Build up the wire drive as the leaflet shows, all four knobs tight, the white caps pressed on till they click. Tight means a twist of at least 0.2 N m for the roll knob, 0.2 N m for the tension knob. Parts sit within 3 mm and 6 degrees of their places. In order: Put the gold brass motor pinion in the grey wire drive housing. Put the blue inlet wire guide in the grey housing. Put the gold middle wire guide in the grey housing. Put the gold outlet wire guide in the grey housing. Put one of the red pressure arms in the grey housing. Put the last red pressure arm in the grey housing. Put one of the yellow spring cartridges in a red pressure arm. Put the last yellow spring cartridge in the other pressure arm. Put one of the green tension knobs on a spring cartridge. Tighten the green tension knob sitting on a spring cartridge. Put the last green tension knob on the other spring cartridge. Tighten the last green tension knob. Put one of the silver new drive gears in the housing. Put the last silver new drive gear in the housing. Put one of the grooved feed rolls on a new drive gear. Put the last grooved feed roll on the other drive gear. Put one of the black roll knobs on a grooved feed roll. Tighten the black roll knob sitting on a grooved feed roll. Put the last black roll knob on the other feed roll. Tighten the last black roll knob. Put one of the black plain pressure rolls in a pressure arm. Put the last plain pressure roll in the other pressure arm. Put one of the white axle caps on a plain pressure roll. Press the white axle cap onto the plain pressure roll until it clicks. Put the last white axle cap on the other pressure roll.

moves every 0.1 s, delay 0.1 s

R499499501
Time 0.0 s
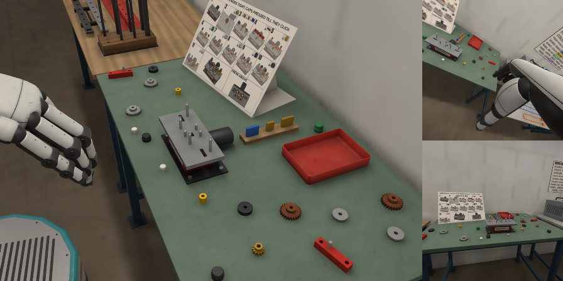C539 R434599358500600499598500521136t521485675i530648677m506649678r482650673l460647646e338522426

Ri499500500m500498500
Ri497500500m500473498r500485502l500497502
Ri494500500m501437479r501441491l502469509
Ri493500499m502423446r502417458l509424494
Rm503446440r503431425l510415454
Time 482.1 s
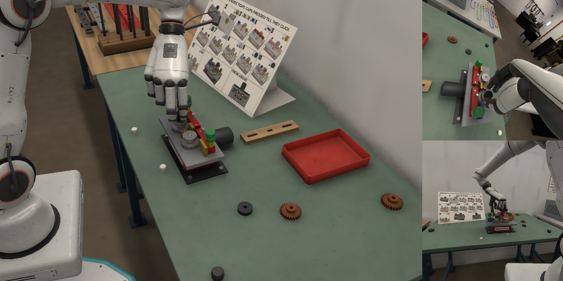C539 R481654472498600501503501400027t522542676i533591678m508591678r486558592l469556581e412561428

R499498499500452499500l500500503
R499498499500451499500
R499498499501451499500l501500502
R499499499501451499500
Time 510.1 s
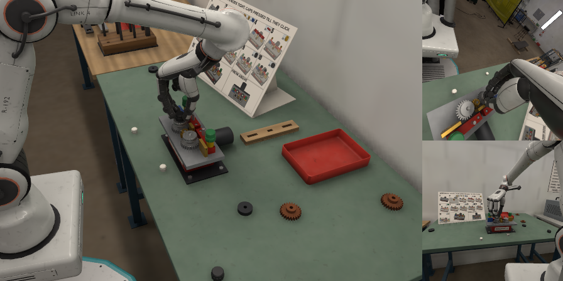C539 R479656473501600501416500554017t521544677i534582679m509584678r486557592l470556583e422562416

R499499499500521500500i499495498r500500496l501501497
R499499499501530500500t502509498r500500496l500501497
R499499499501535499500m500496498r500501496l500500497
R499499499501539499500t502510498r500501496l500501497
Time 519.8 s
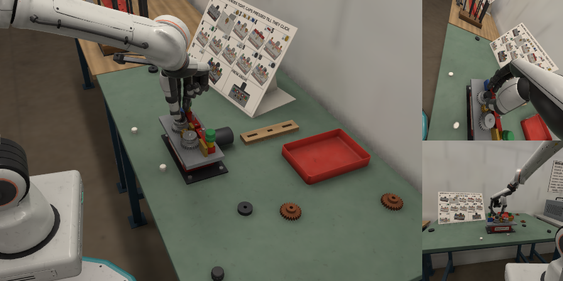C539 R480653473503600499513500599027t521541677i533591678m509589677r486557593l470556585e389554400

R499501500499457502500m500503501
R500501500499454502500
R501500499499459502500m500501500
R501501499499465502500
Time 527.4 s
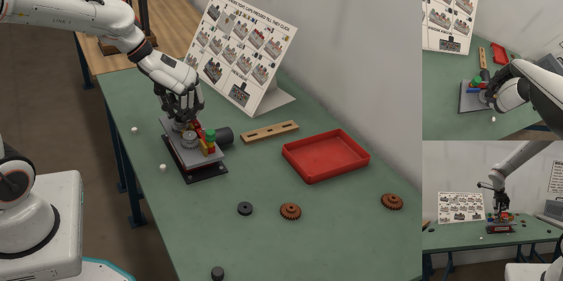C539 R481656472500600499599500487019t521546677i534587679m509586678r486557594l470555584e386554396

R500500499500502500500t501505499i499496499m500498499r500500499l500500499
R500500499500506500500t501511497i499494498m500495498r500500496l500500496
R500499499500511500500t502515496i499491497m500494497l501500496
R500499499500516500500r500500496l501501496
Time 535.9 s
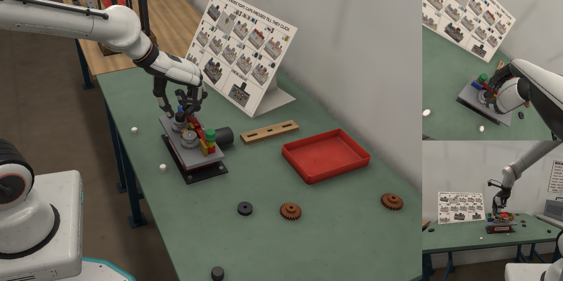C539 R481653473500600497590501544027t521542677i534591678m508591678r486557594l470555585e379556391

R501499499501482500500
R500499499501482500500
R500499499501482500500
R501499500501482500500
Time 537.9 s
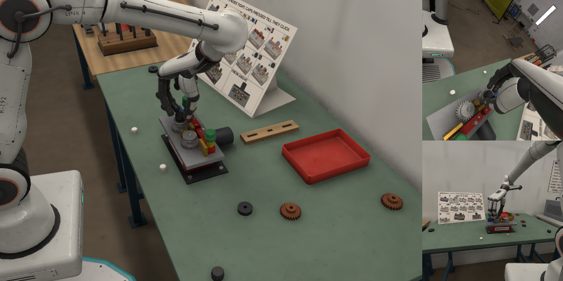C539 R480655473501600502419500558025t521544676i534591678m509589678r486557594l470555585e421561415

R499501499t501505499i499498500m500498499r500500498l500500498
Rt500499500i500498500m499500500r500500499l500500499
R499500499499500500500t500499500m500501500r500500501l500500501
Rr500500501l500500501
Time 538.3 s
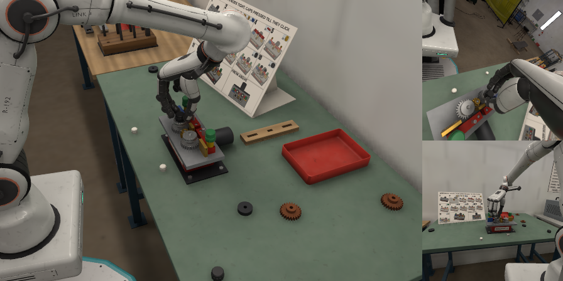C539 R480656473500600501416500554023t521544676i534589678m509589677r486557593l470555584e423562416

Rm500499500
Rt500505500i500496500m500495500
hold
Rt500499500i500496500m500495500
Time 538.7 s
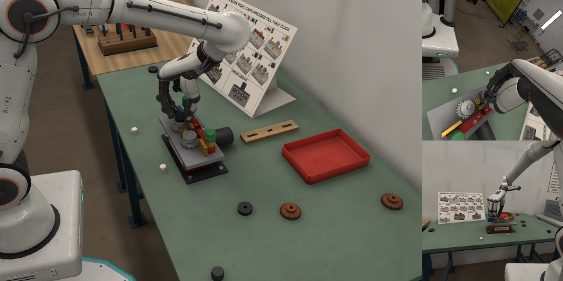C539 R480656473501600501416500554020t521545677i534587678m509586678r486557594l469555585e423562417

Rt500499500i500496500m500499500
R499499499500503500500t501507498i499499499m500498499
R500499498500508500500t501514497i499497499m500496498r500500496l501501497
R500499498501513500500t502516496i499496499m500495498l501501496
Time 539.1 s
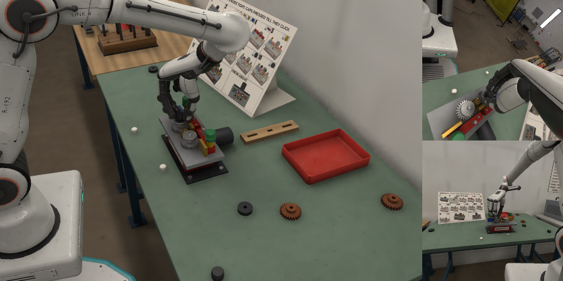C539 R480656473501600500418500557018t521545677i534585678m509585678r486557594l470556584e423562416

R499499498501516499500t502513497r500500496
R499499499500518499500t502513496i499494498m499494497r500500496l501501496
R499498499500519500500t502515496m499493497r500500496
R499498499501520500500t502516495i498493497r500501496l500501497
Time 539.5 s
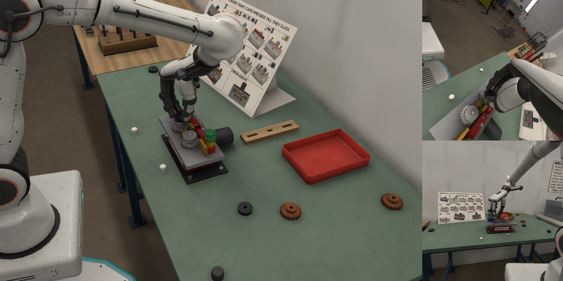C539 R480656473501600500434500575016t521547676i534585678m509585678r486557588l470557579e418559413

R498498499501519499500m500493497r500501496l500500497
R498498499501519499500r500501496l500501497
R499498499501519499500i499493498r500501496l500501497
R499498499501519499500
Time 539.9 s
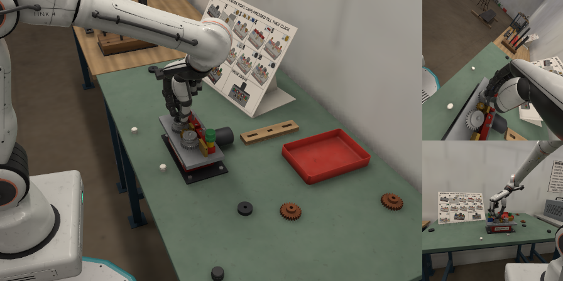C539 R480656473500600500459500591016t521548676i533585677m509585677r486558583l470558575e411557409

R499498499500519499500r500502498l500501498
R499498499500519499500
R499499499500519499500r499502498
R500499499500520499500
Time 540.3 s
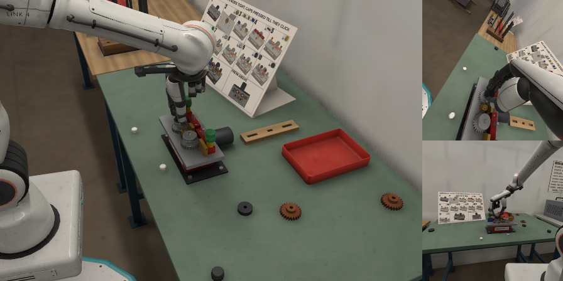C539 R480656473501600500485500599016t517547676i533584677m511586678r486560580l469559573e402555405

R502499499500522500500t509516496i499496499
R504499499500523501500
R505499500500524501500
R508500499499524500500t503514496
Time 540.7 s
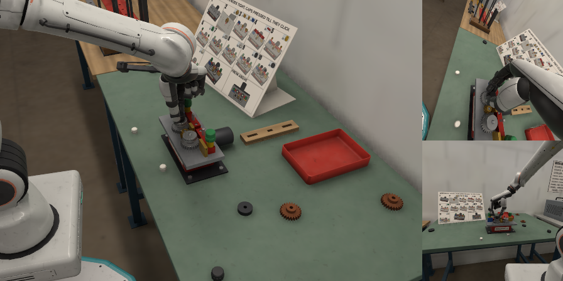C539 R478656473501600501511499599012t522550676i532580676m513588679r485561580l469559573e393554402

R510501498499524500500
R513501497498524499500
R514501496498525499500
R514502496497525500500
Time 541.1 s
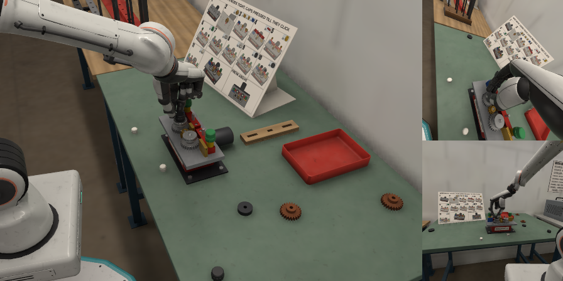C539 R477655474501600502539498592002t524560673i532579676m513586680r485561580l469559573e385554398

R514503495497524500500
R513504494496524500500
R507504494496522501500t492504499i500497499m498487495
R504504495497520499500
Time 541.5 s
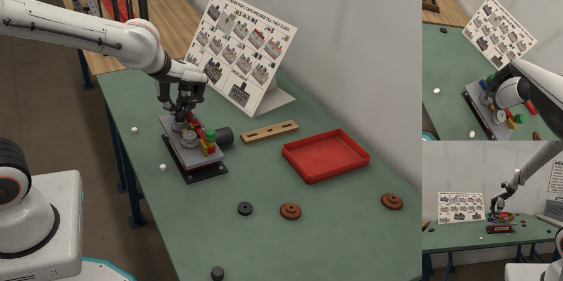C539 R480655474500600501567499574001t534561672i533580677m509587678r485561580l469559573e380555395

R503504495497519499500m499489496
R503504494498518499500
R502504494498518499500
R502504494498518499500
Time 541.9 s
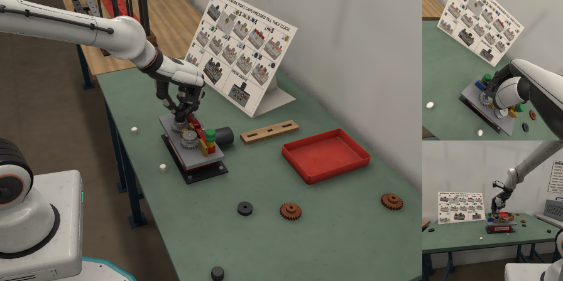C539 R480655474500600501585500553000t534562673i533580676m509586679r485561580l469559573e378556392

R502504494498518500500
R501504494497519500500
R501504494497519500500
R501504494498520499500
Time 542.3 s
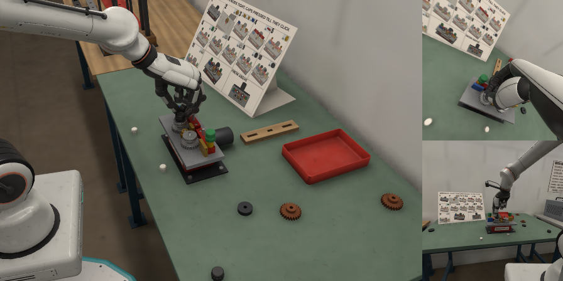C539 R481655474500600501596500527001t534561673i533580676m509586679r485561580l469559573e380556391

R500504493498520500500
R500505494498519500500
R500505494497519501500
R499505494497518501500
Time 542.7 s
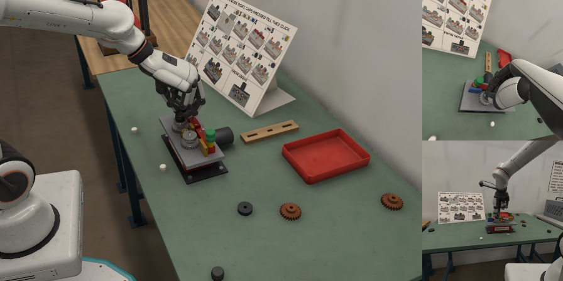C539 R481655474501600501600499499002t533559674i533579676m509586679r485561580l469559573e383555393

R499505494498516501500
R499504494498512501500
Rt492507498
hold
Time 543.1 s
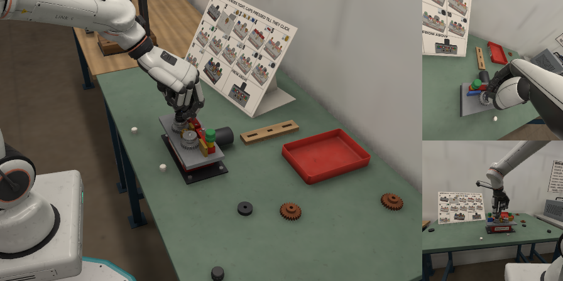C539 R481655474500600500598500479002t532559674i533579676m509586679r485561580l469559573e388554397

hold
Rt496504499i500499500m499494498
Rt499500500i500499500m500499500
Rt500499500i500501500m500501500
Rt499498500i500502500m500502500
Rt498497500i500503500m500502500
Rt497496500i500503500m500502499
Rt493489502i500507501m500503499r500498503l500499502
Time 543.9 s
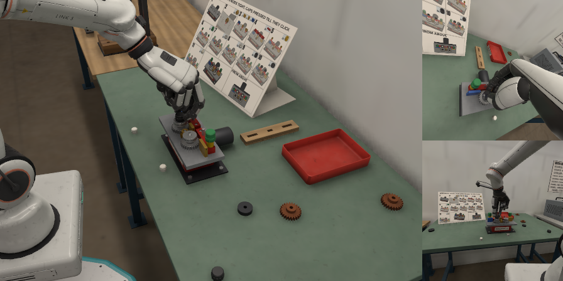C539 R481655473500600500598500479005t535558673i533581676m509589679r485561580l469559573e388554398

Rt488485503i500510501m500501499r501495505l500499505
Rt485482504i500510502r500498509l500498505
Rt484486502i500504501r500499506l502496505
Rt494496501i500499501r500499505l501497505
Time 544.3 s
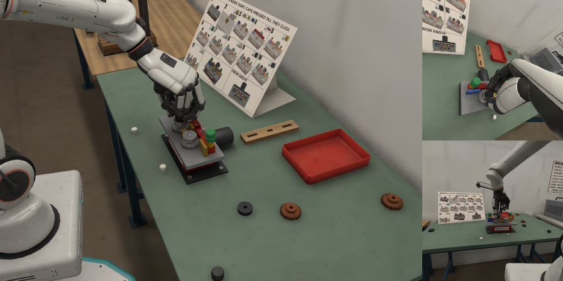C539 R481656472499600499598500478028t522541677i533592678m509590678r486557587l469557578e388554398

Rt501503500r500500503l501499506
Rt504505500r500500503
Rr500500503
Rr500500503
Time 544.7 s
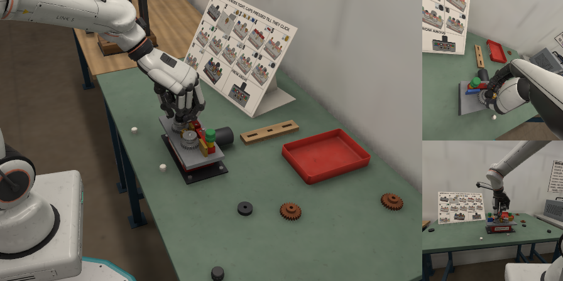C539 R481656472499600499598500479026t520542677i533590678m509590678r486557592l470555584e388554398

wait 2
Rt500506500i500494500m500495500
hold
Rt500506500i500494500m500495500
Rt500501499i500499499m500495500
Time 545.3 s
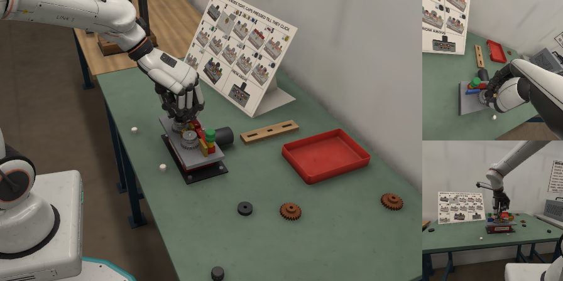C539 R481656472499600499598500479019t521546677i534586679m509586678r486557594l470556584e388554398

R499500499500502500500t500503499i500497499m500499500
R499500499500506500500t501512497i499493498m499496498r500501498l500500499
R499500500500511500500t502521494i498488497m499493496r500500496l501500496
R500500500500516500500t503528491i497485495m499488494r500500496
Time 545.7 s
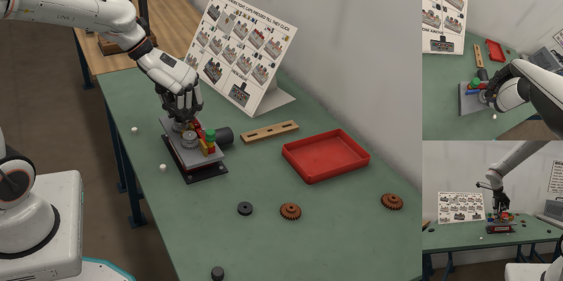C539 R481656472499600499597500474017t521547677i534586679m509585678r486557594l470556584e389554399

R500500499500518500500i497485495r500500496l501501496
R500500499500519500500t506526491r500500496l501501496
R500500498499519500500r500500496
R500499498499519501500r500501496l500501497
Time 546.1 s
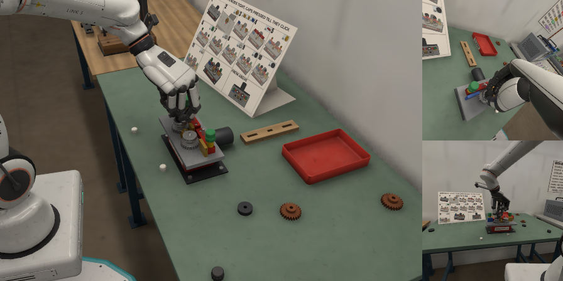C539 R481656472500600500587500450014t518548677i534584678m509584677r486557588l470556579e393554405

R500499498500519501500t508526491r500501496l500501497
R501500498500519500500
R501500498499520500500r499501496l500501497
R500499498499519501500
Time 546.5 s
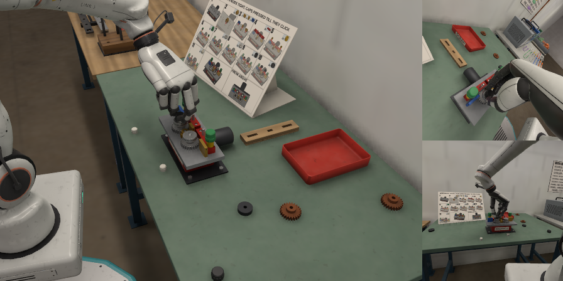C539 R481656472500600500569500428014t517548677i534584678m509584677r486557583l470558575e398555413

R500500498500519501500
R500500498500519501500t511526491r500502499l500501499
R499500498500519501500
R499500498500516501500t513526491r500502499
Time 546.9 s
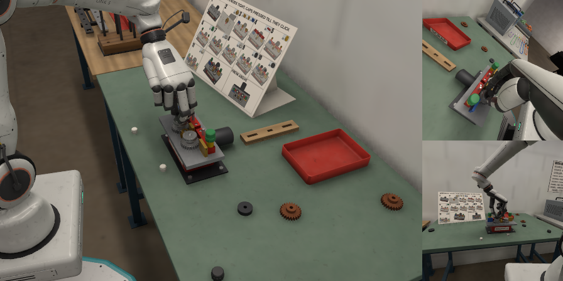C539 R481656472499600500546500411014t515549676i534583678m509584677r486559580l469559573e404557420

R499500498500511501500
R499500498500506500500t514526491i497487495r499502499
hold
Rt515526491i496487495
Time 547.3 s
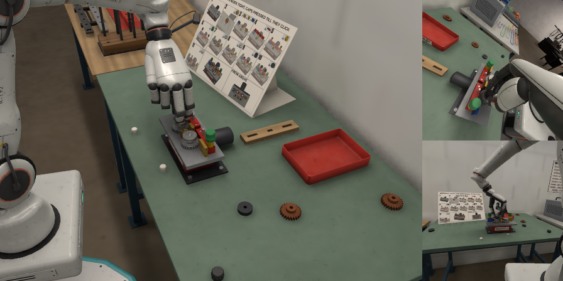C539 R481656472499600500531500405013t515549676i535583678m509584677r486561580l469559572e407559424

hold
R499500498500502501500t516531489i495484494m499487494
R499500498500506501500t517532488m499486494
R499500498500510501500i496483494
R499500498500513500500t518532488
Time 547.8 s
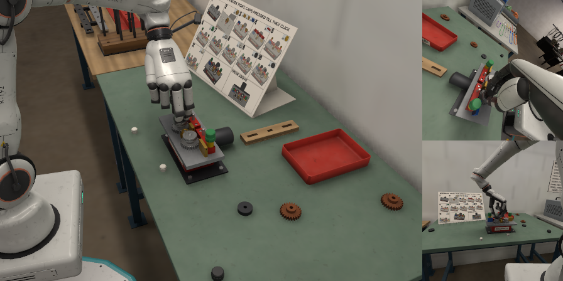C539 R481656472499600499527500404013t516549676i534583678m508584677r485561579l469559572e408559425

R499500498501516500500
R498500497501517501500t519533488
R499500497500516501500
R499500498500514501500
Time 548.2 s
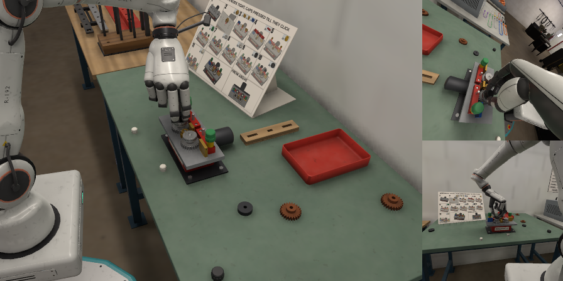C539 R480656472499600500507500400012t516549676i535582678m508583677r485561579l469559572e411561428

R499500498500510501500t520533487i495483493
hold
hold
R498500497501506500500t522533487
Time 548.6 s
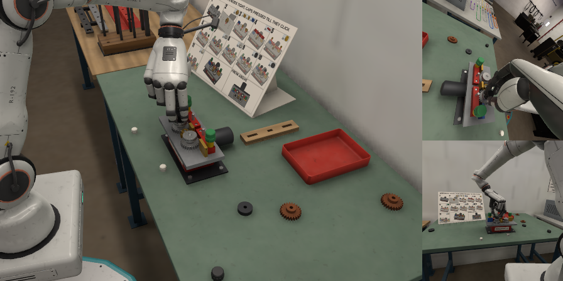C539 R480656472499600499493499400012t515549676i535582678m508583677r485561579l469559572e414563430

R499500497501511500500
R499500498501515501500
R499500498500518501500
R499500498500519501500
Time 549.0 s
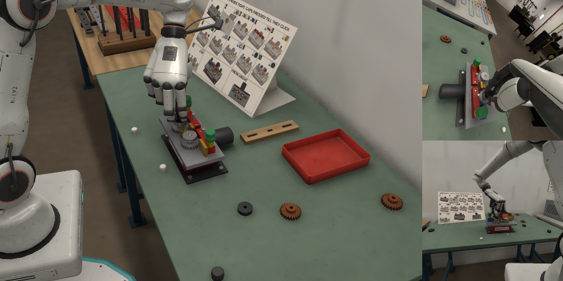C539 R480656472499600500481500402012t515549676i535582678m508583677r485561579l469559572e416564431

R499500498501520501500i495482493
R498500497501520501500
R496500499501519501500t501527489i496485494m500485493
R497500502501519500500t486516494i498489496m501488495
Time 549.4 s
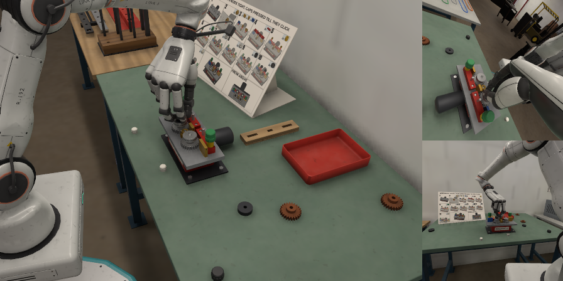C539 R481656471499600500455500411000t539564672i533578677m507582677r485561579l469559572e421566433

R497500502501518500500
R497500502501515501500
R497500503501513501500t488518493i497488496m499486494
Ri497488495
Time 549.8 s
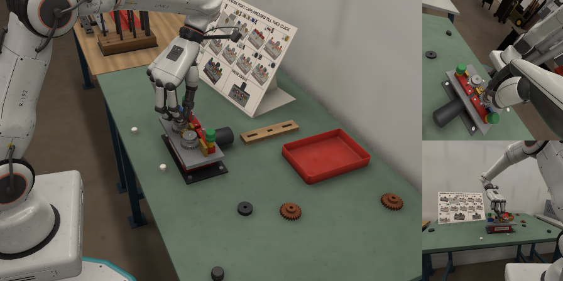C539 R480656471500600500434500425000t538563673i533578677m509583677r485561579l469559572e425567433

R497500503501502501500m499485493
hold
hold
Rt492517492
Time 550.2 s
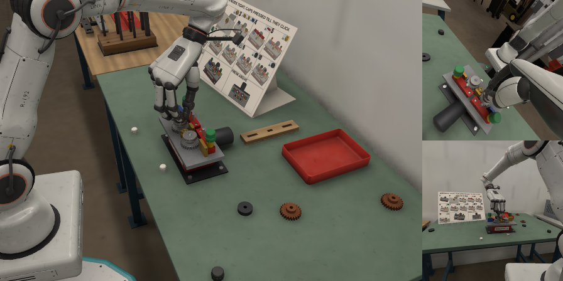C539 R481656471500600500429500430000t537563673i533578677m509583678r485561579l469559572e426568433

Rt491509496i499494497m499490495r500499502l501499502
Rt490492502i500504500m499500499r500498505l501498505
Rt488480504i501511501m500506500r501495510l502496508
Rt487478504i501512501m500507500r500497511l501497509
Rt485476504i501509501m500507500
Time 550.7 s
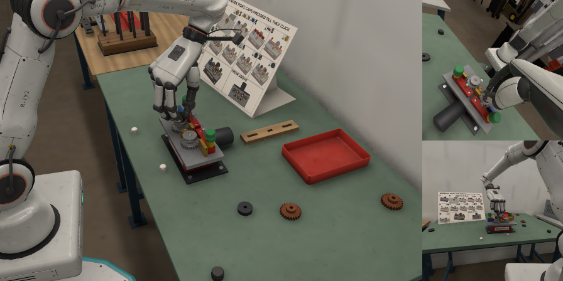C539 R480656471500600500429500430008t536557674i533585677m509587678r486557587l470556579e426568433

Rt484484502i500503500m500503500r500500503l500500504
Rt492496500m500500501r500500502
R500499498501500500500t499504500m500499500
Rm500499500
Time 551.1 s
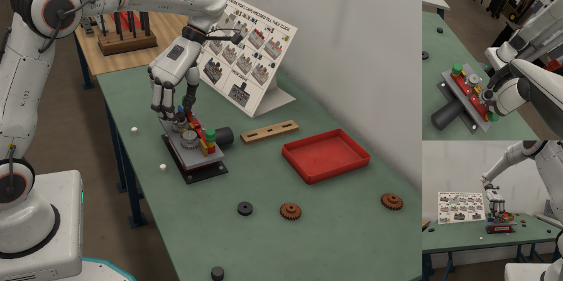C539 R480656472499600500429500430033t518536677i534591678m509592678r486557593l470555584e426568433

Rt503505500
hold
hold
Rt500506500i500496500m500495500
hold
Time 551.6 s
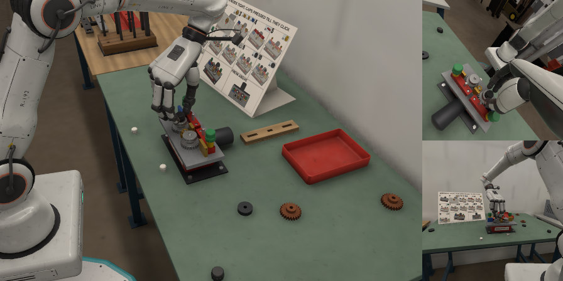C539 R480656472499600501429500430027t521542677i533591678m509591678r486557594l470555585e426568433

Rt500502500i500496500m500495500
Rt500500499i500496500m500495500
Ri500496500m500495500
Ri500496500m500499500
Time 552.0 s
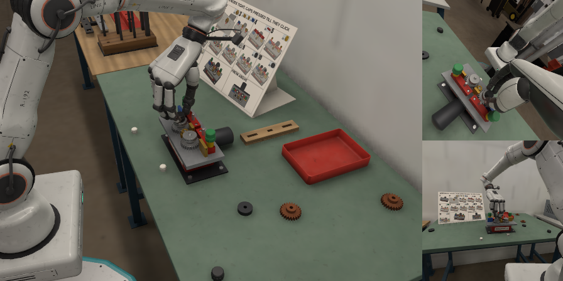C539 R480656472499600501429500430020t521544677i534585678m509584678r486557594l470555585e426568433

Rt501507499i500499500m500498499
Rt502517496i499495498m500494497r500501497l500501497
Rt502525492i498491496m499489495r500500496l501500496
Rt502519494i498492497m499491496r500500496l501501496
R499499498500502500500m499491496r500500496l501501496
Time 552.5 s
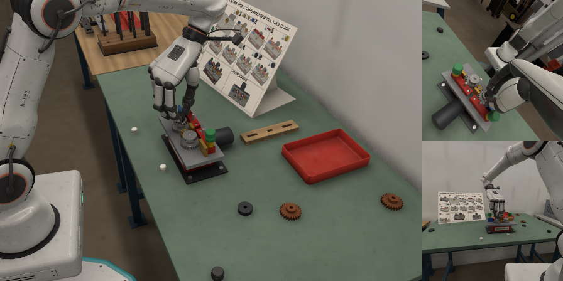C539 R480656472499600501429500430016t521546676i534584678m509583678r486557591l470556581e426568433

R499499498500504500500t502521494i498490497m500490496r500500496
R499499499500507500500t502520494i499491497r500501496l500501497
R499499499500511500500t503523493i499490497m500489496r500501496l500501497
R499499499500512500500t503519494i499492497m499491496r500501496l500501497
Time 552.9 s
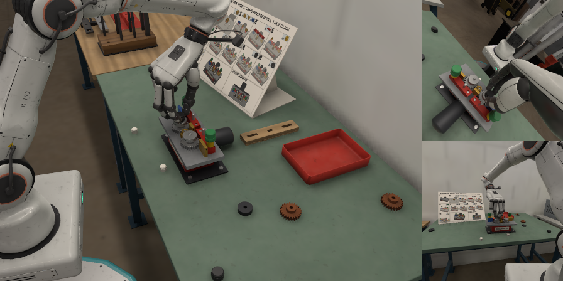C539 R480656472499600501423500436016t520546676i534583677m509583678r486557586l470557577e426568432

R499499499501512500500t503520494m499490496r500501496l500501497
R499499499501513500500t505523493i498491497m499489495r500501497l500501497
R499499499500513500500t506525492i497490497m500488495r500501497
R499499499500512500500t507526491i497489496m499487494r499502498
